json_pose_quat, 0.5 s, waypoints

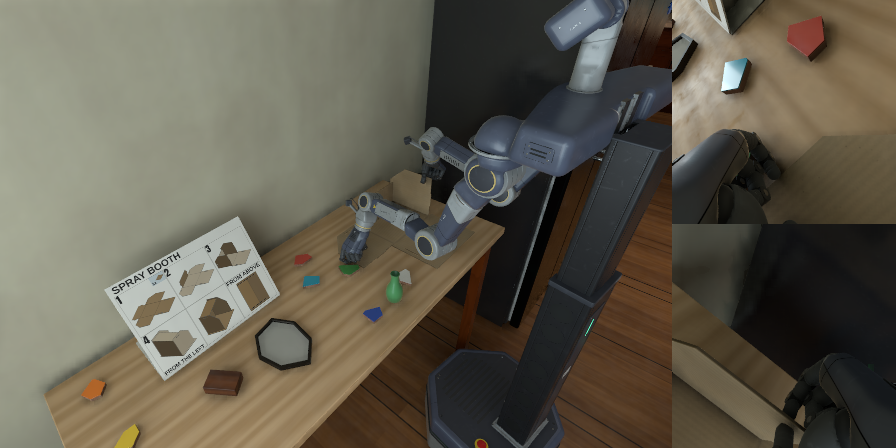R 545 -132 146, 4 25 -97, 24 -94 -23, 0, tips 18 37 104, 20 52 101, 6 46 61, -10 43 57, -22 42 52. L 520 265 2, 1 -22 -98, 0 -98 22, 25, tips 16 -19 106, 17 -75 107, 6 -43 74, -10 -40 66, -22 -39 59. Base. Camera -313 928 946, 66 -46 -59, -61 -79 -7
{"right": {"position": [0.545, -0.132, 0.146], "rotation": [0.123, -0.985, -0.118, -0.037], "gripper": 0.000, "thumb": [0.018, 0.037, 0.104], "index": [0.020, 0.052, 0.101], "middle": [0.006, 0.046, 0.061], "ring": [-0.010, 0.043, 0.057], "little": [-0.022, 0.042, 0.052]}, "left": {"position": [0.520, 0.265, 0.002], "rotation": [0.111, 0.994, 0.002, 0.004], "gripper": 0.025, "thumb": [0.016, -0.019, 0.106], "index": [0.017, -0.075, 0.107], "middle": [0.006, -0.043, 0.074], "ring": [-0.010, -0.040, 0.066], "little": [-0.022, -0.039, 0.059]}, "base": [0.000, 0.000, 0.000]}

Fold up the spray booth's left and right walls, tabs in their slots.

{"right": {"position": [0.545, -0.129, 0.131], "rotation": [0.127, -0.984, -0.119, -0.029], "thumb": [0.020, 0.052, 0.096], "index": [0.022, 0.043, 0.099], "middle": [0.006, 0.045, 0.063]}, "left": {"position": [0.522, 0.261, 0.002], "rotation": [0.113, 0.994, 0.002, 0.002], "index": [0.016, -0.074, 0.108], "ring": [-0.010, -0.040, 0.065], "little": [-0.022, -0.040, 0.059]}}
